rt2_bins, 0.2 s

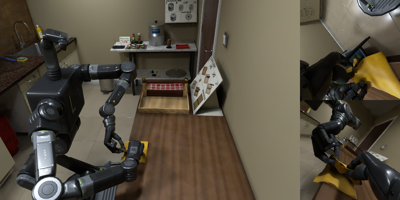R 403 -170 42, 5 60 -80, 8 79 61, 0, tips 15 39 126, 24 49 125, 7 51 127, -10 43 56, -22 42 51. L 334 -165 45, 75 -46 -47, 66 50 57, 0, tips 15 -38 124, 24 -52 125, 6 -52 125, -10 -42 59, -21 -41 53. Base. Camera 518 -932 833, -3 84 -54, 100 0 -4

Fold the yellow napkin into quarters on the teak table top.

0 128 128 128 128 128 128 254 128 128 128 128 128 128 128 128 128 128 128 128 128 128 128 128 128 128 128 128 128 255 128 128 128 128 128 128 128 128 128 128 128 128 128 128 128 128 128 128
